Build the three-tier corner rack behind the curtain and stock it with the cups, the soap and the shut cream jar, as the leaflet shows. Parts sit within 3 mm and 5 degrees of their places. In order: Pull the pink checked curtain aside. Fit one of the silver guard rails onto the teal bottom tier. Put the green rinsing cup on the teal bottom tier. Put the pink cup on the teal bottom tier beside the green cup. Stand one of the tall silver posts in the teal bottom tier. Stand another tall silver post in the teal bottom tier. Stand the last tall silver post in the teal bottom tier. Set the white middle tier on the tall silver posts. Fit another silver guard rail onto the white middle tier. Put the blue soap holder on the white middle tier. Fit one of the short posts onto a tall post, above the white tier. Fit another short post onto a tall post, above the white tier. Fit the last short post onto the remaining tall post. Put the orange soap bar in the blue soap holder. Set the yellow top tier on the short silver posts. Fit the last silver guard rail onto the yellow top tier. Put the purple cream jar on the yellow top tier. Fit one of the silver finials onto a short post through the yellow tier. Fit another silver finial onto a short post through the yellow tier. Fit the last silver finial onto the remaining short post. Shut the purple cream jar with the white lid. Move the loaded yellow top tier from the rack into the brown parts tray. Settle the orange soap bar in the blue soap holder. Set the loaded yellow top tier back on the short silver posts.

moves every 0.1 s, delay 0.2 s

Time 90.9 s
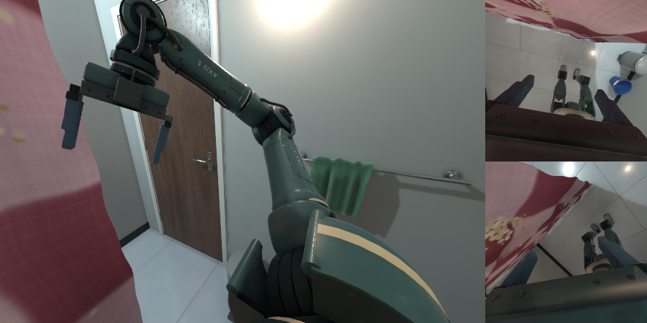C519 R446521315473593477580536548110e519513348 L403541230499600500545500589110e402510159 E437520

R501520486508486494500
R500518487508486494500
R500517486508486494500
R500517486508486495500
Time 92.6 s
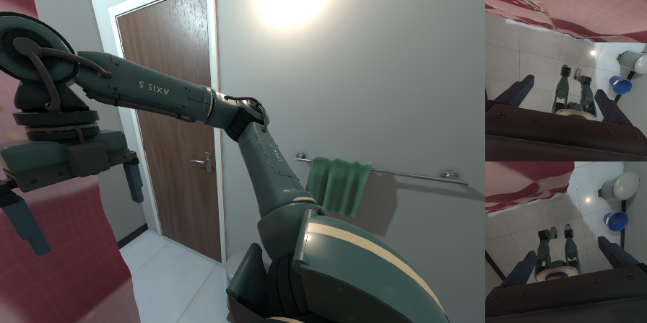C519 R446541300501600500545500589110e503508344 L403541230499600500545500589110e402511160 E437520

B526466435
B527466432
B526467434
B523471442
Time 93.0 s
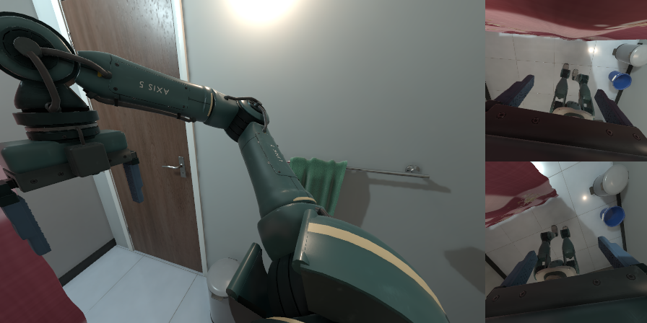C519 R446541300501600500545500589110e503508343 L403541230499600500545500589110e402510160 E437520

B518476453
B513484467
B506492483
hold
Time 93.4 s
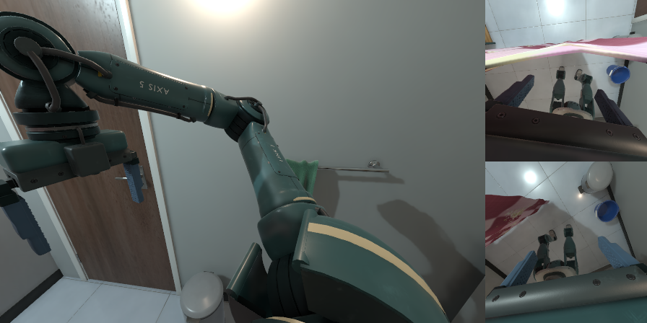C520 R446541300500600499545500589110e503508342 L403541230499600500545501589110e402510159 E437520

B500500499
B501499497
B503498495
B504496493
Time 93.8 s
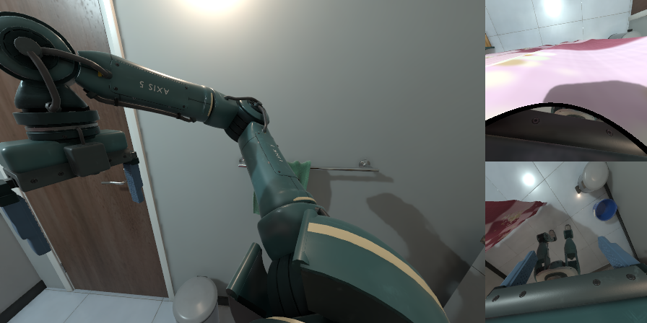C519 R446541300500600500545500589110e503508343 L403541230499600500545500589110e402510160 E437520

B504495491
B504495490
B505495489
B505494488
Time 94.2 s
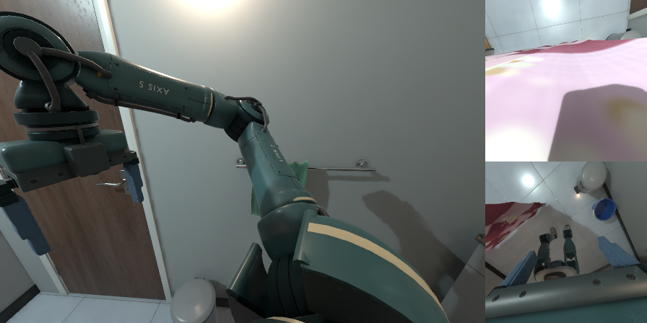C519 R446541300501600500545500589110e503508343 L403541230499600500545500589110e402510160 E437520

B505493486
B506493485
B507493485
B507492485
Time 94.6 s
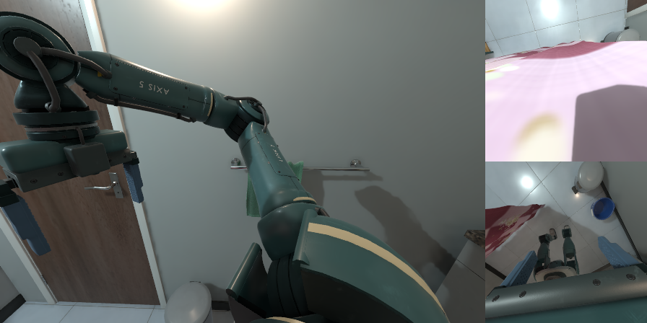C519 R446541300501600500545500589110e503508343 L403541230499600500545500589110e403510160 E437520

B507492484
B507492483
B507492482
B507492482
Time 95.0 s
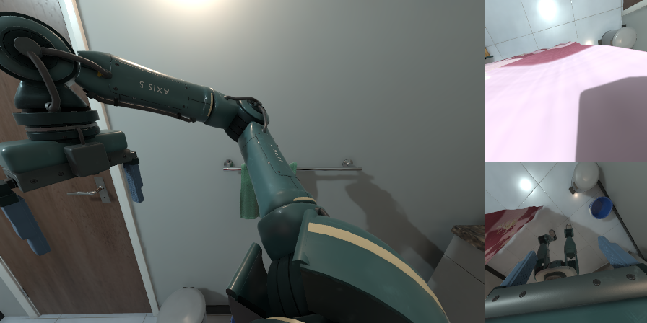C519 R446541300501600500545500589110e503508343 L403541230499600500545500589110e402510160 E437520

B507492483
B507492484
B507492484
B506492484
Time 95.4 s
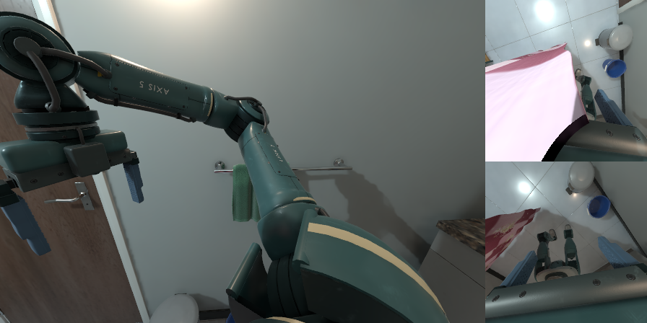C519 R446541300500600500545500589110e503508343 L403541230499600500545500589110e402510159 E437520

B506492485
B506493486
B506494487
B505494488
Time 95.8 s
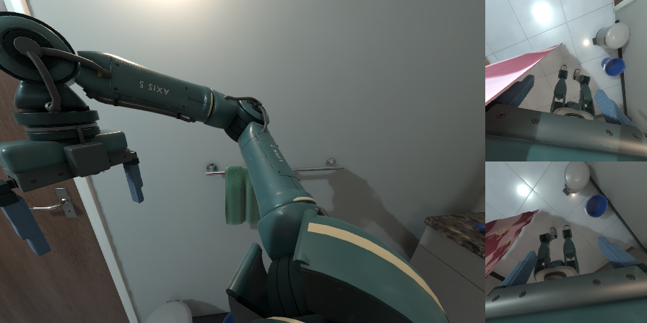C519 R446541300500600500545500589110e503508343 L403541230499600500545500589110e402510159 E437520

B504495489
B504496491
B503496492
B503497494
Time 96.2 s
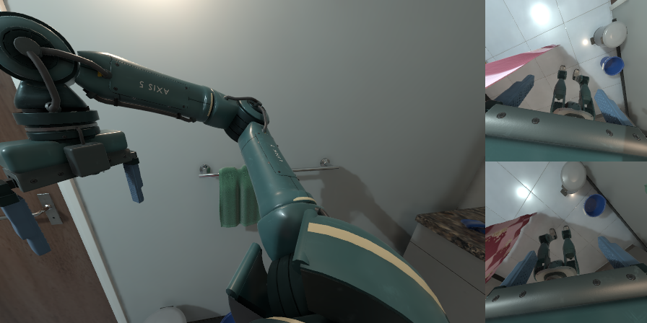C519 R446541300501600500545500589110e503508343 L403541230499600500545500589110e402510159 E437520

B502498495
hold
hold
B500499499
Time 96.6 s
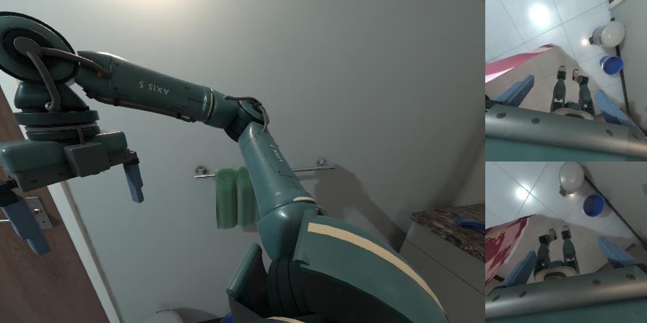C519 R446541300500600500545500589110e503508343 L403541230499600500545500589110e402510159 E437520

hold
B501499498
hold
B501499498
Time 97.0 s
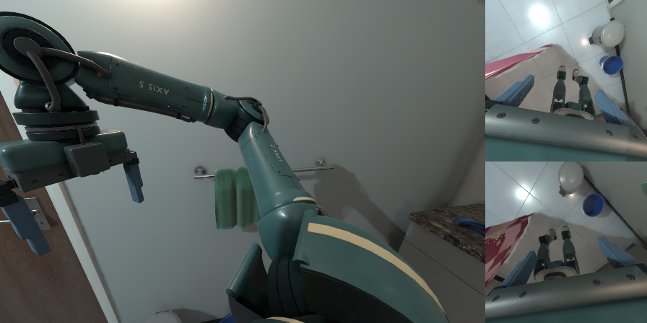C519 R446541300500600500545500589110e503508343 L403541230499600500545500589110e402510160 E437520

B501498497
B502498496
B502498495
B502498495
